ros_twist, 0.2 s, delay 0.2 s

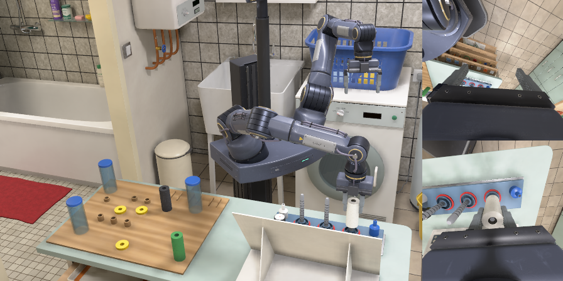R 603 -64 135, 0 0 -100, 76 65 0, 38. L 248 281 353, 16 -11 -98, 56 83 0, 110. Base. Camera 1595 -1024 1125, -80 37 -47, 46 89 -8

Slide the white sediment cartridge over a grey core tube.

right_twist: {linear: {x: 0.000, y: 0.005, z: -0.024}, angular: {x: 0.00, y: 0.00, z: 0.00}}
right_gripper: {position: 0.030}
left_twist: {linear: {x: 0.000, y: 0.000, z: 0.000}, angular: {x: 0.00, y: 0.00, z: 0.00}}
left_gripper: {position: 0.110}
cmd_vel: {linear: {x: 0.000, y: 0.000}, angular: {z: 0.00}}
